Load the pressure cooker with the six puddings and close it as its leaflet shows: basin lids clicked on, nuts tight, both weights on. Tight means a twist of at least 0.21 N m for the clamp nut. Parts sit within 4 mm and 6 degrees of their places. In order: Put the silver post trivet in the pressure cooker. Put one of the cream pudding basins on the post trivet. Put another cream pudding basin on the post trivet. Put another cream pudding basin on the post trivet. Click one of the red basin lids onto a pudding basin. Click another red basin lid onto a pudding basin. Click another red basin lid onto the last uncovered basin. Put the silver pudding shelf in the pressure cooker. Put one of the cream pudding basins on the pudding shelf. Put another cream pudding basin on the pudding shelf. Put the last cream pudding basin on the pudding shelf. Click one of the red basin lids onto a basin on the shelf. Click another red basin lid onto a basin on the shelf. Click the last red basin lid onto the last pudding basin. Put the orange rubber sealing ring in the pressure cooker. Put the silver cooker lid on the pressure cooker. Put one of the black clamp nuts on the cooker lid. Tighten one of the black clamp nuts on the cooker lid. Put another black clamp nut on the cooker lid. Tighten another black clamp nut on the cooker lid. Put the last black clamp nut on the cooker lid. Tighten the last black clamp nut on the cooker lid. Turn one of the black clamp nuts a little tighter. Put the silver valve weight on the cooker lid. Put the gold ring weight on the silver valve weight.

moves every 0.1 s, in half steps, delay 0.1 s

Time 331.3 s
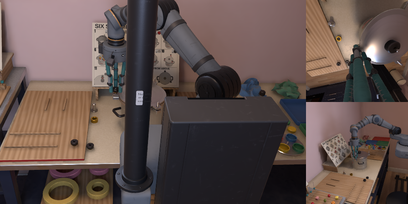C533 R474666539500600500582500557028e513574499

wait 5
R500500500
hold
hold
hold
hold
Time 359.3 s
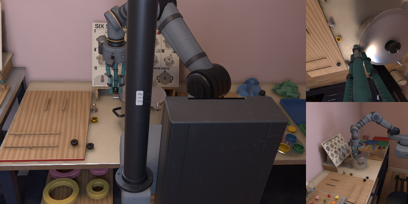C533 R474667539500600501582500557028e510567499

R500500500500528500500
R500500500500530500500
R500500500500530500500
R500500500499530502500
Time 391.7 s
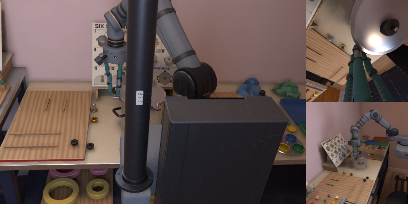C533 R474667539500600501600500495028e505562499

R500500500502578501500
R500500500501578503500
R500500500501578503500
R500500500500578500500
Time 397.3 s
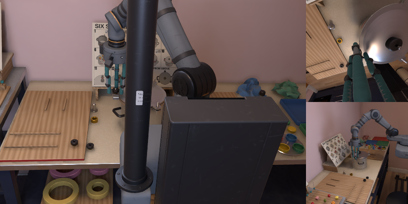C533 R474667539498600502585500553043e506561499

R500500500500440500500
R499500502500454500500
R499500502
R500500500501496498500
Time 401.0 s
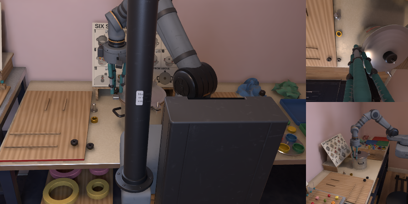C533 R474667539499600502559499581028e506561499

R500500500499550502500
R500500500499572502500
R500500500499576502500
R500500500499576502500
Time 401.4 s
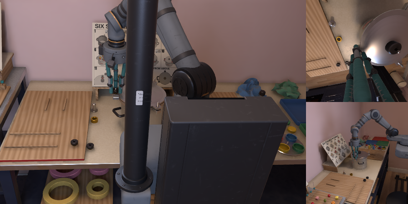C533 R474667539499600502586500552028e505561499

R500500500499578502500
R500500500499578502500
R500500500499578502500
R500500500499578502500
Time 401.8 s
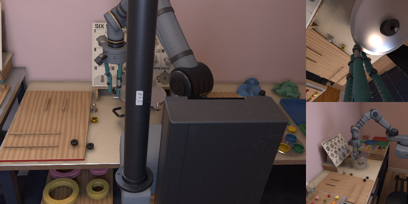C533 R474667539500600502600500495028e504560499

R500500500499580502500
R500500500499580502500
R500500500499578502500
R500500500500468500500
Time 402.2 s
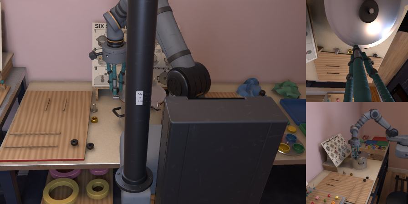C533 R474668539501600502580500439028e503560499

hold
R500500500500478500500
hold
hold
R500500500500500500515
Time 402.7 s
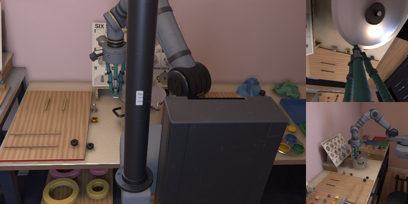C533 R474668539500600502591500458028e503560499

hold
hold
hold
hold
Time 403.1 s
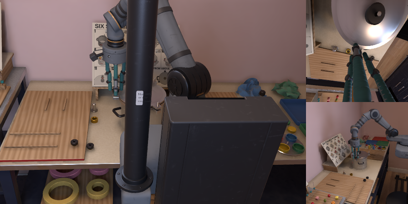C533 R474668539500600502591500458042e503560499

hold
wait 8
R500500500500486500500
R500500500500462500500
R500500500500444500500
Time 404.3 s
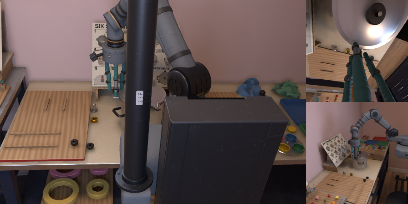C533 R474668539500600502592500461043e503560499

R500500500500440500500
R502500501500440500500
R500500500500440500500
R499500502500454500500
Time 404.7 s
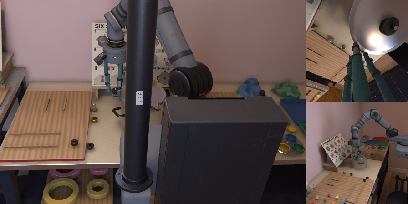C533 R474668539500600502600500505043e504560499

R499500502500480500500
R500500500500496500500
hold
hold
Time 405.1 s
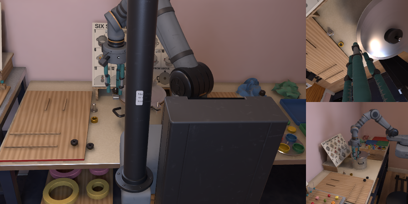C533 R474667539499600502597500526043e504560499

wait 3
R500500500500500500460
R500500500500500500460
R500500500500500500460
R500500500500500500464
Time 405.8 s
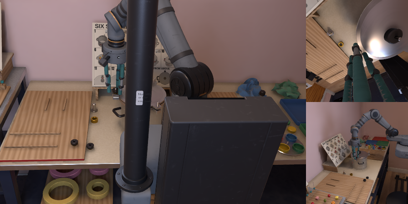C533 R474667539499600502597500526036e504560499

hold
hold
hold
hold
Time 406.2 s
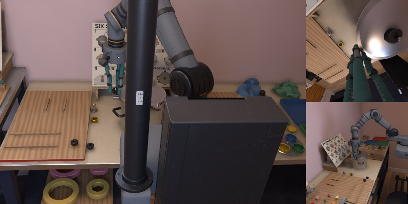C533 R474667539499600502597500526029e504560499

hold
hold
hold
R500500500
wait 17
R500500500500504500500
R500500500500514500500
R500500500500520500500
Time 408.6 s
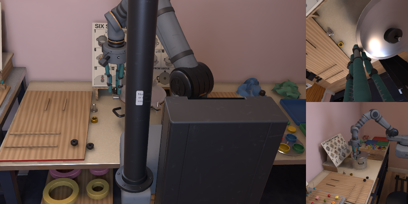C533 R474668539499600502597500525028e504560499

R500500500500522500500
R500500500500522500500
R500500500500522500500
R500500500500518500500
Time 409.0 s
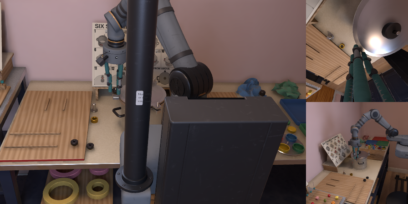C533 R474668539500600502600500509028e504560499

R500500500500514500500
R500500500500510500500
R500500500500508500500
R500500500500508500500
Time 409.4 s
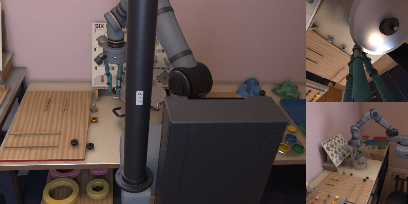C533 R474668539500600502600500499028e504560499

R500500500500508500500
R500500500500508500500
R500500500500508500500
R500500500500508500500
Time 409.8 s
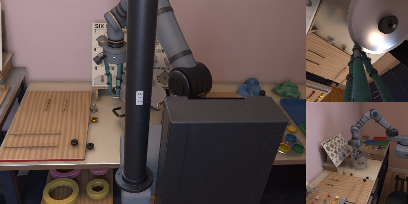C533 R474668539500600502600500493028e504560499

R500500500500510500500
R500500500500516500500
R500500500500520500500
R500500500500522500500
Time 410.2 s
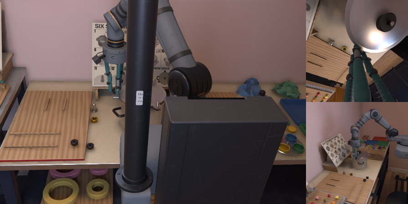C533 R474668539500600502599500485028e503560499

R500500500500522500500
R500500500500522500500
R500500500500522500500
R500500500500522500500
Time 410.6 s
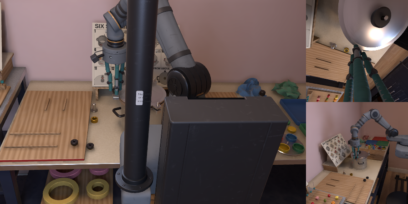C533 R474668539500600502595500469028e503560499

R500500500500522500500
R500500500499522502500
R500500500499522502500
R500500500500522500500
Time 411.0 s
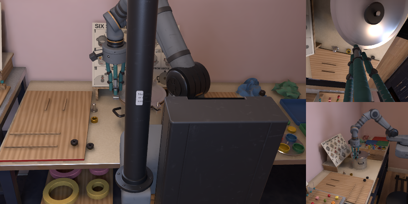C533 R474668539501600502589500454028e503560499

R500500500500522500500
R500500500500520500500
R500500500500520500500
R500500500500518500500
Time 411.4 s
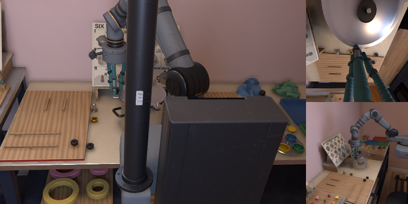C533 R474668539501600502580500440028e502560499

hold
hold
R500500500500504500500
R500500500500528500500
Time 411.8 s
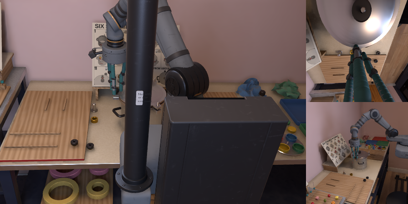C533 R474668539501600502575500434028e502560499

R500500500499552502500
R500500500499562502500
R500500500500564500500
R500500500500566500500
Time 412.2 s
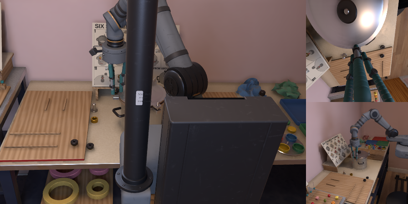C533 R474668539501600501551501414028e501560499

R500500500500566500500
R500500500499564502500
R500500500499564502500
R500500500500564500500
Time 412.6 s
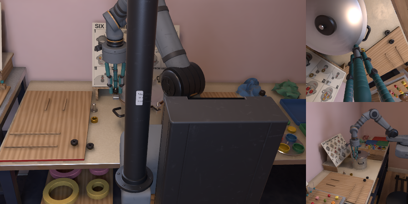C533 R474668539501600501503501400028e500559499

R500500500500564500500
R500500500500566500500
R500500500500562500500
R500500500500500500500
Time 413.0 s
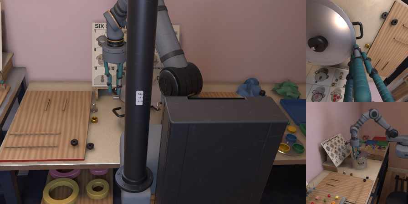C533 R474668539501600500457500410029e500559500

hold
hold
hold
hold
R500500500500500500515
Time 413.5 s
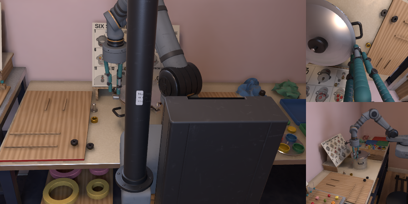C533 R474668540501600500457500410028e500559500

hold
hold
hold
hold
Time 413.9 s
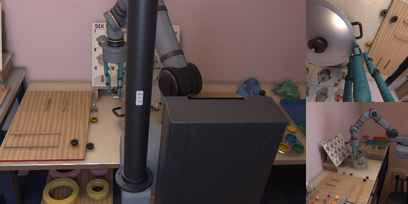C533 R474668539501600500457500410043e500559500

hold
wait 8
R500500500500494500500
R501500498500472500500
R501500498500450500500
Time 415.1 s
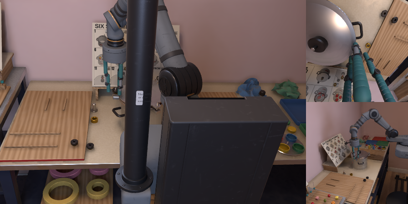C533 R474668539501600500461500408044e500559500

R501500498500440500500
R498500499500440500500
R500500500500440500500
R500500500500440500500
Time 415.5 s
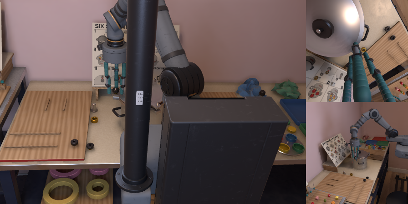C533 R474668539501600501505501400044e500559499

R500500500500440500500
R500500500500440500500
R500500500500446500500
R500500500500468500500
